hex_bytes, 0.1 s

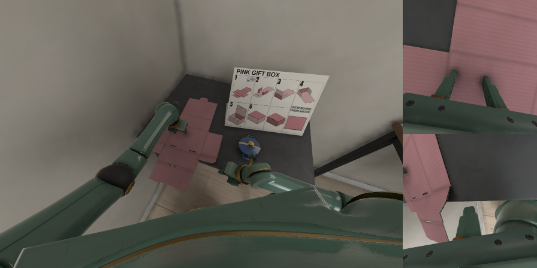R 92 602 205, -47 81 35, 77 57 -27, 0. L -116 594 433, 10 95 28, 94 0 -34, 50. Base. Camera 1461, 0 82 57, 100 0 0

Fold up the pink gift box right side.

800800800800800800FF28008008008008008008B6800800800
